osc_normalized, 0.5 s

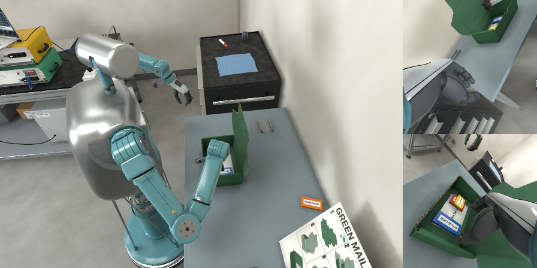R 392 -203 110, 11 -4 -99, 44 90 1, 64, tips 15 7 124, 21 86 125, 4 86 126. L 375 264 117, 0 0 -100, -71 70 0, 23, tips 15 -28 124, 21 -66 125, 4 -66 125. Base. Camera 113 -855 988, 21 68 -70, 92 -38 -9

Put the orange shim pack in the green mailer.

[-0.115, -0.880, 0.010, 0.073, 0.100, -0.401, -0.34, 0.000, 0.000, 0.000, 0.000, 0.000, 0.000, 0.000, 0.000, 0.000, 0.000, 0.000, 0.000, 0.000, 0.000, 0.000, 0.51, 0.000, 0.000, 0.000, 0.000, 0.000, 0.000, 0.000, 0.000, 0.000, 0.000, 0.000, 0.000]
